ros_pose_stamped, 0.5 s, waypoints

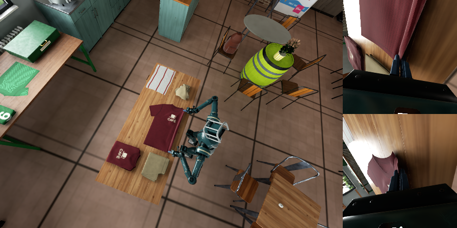R 419 -295 819, 66 2 -75, -75 -5 -66, 4. L 385 334 818, 66 2 -75, -75 -5 -66, 4. Base. Camera 549 603 2724, 1 -37 -93, -91 -39 15
right_pose: {position: {x: 0.4192, y: -0.2953, z: 0.8191}, orientation: {x: -0.679, y: 0.644, z: -0.248, w: 0.249}}
right_gripper: {position: 0.0037}
left_pose: {position: {x: 0.3853, y: 0.3343, z: 0.8184}, orientation: {x: -0.679, y: 0.644, z: -0.249, w: 0.249}}
left_gripper: {position: 0.0045}
base: {forward: 0.0000, left: 0.0000, turn_left: 0.000}

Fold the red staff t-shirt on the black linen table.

right_pose: {position: {x: 0.3864, y: -0.2994, z: 0.8050}, orientation: {x: -0.677, y: 0.643, z: -0.251, w: 0.254}}
right_gripper: {position: 0.0014}
left_pose: {position: {x: 0.3530, y: 0.3335, z: 0.8042}, orientation: {x: -0.678, y: 0.642, z: -0.254, w: 0.252}}
left_gripper: {position: 0.0021}
base: {forward: -0.0001, left: -0.0002, turn_left: 0.000}
